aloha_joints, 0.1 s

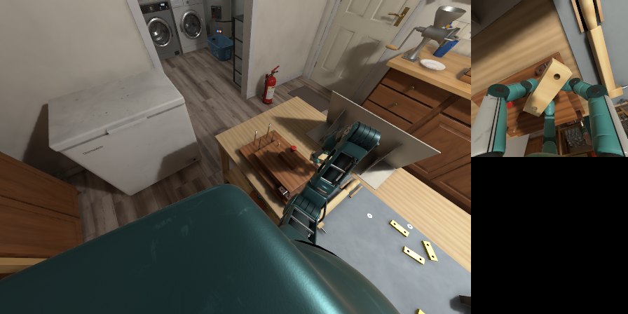R joints -23 38 102 12 -99 167, 542 219 145, 5 2 -100, -75 -66 -5, 39, tips 0 -31 152, 23 14 151, -22 13 151. Torso joints 666. Base. Head 64 56. Camera 61 64 688, 25 50 -83, 90 -44 0
[-0.396, 0.665, 1.785, 0.212, -1.724, 2.923, 0.26, 0.000, -0.031, 0.152, 0.023, 0.014, 0.151, -0.022, 0.013, 0.151, 0.666, 0.000, 0.000, 0.000, 1.116, 0.979]

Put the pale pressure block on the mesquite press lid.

[-0.393, 0.664, 1.786, 0.215, -1.724, 2.922, 0.16, 0.000, -0.020, 0.148, 0.022, 0.006, 0.150, -0.022, 0.007, 0.150, 0.666, 0.000, 0.000, 0.070, 1.116, 0.979]
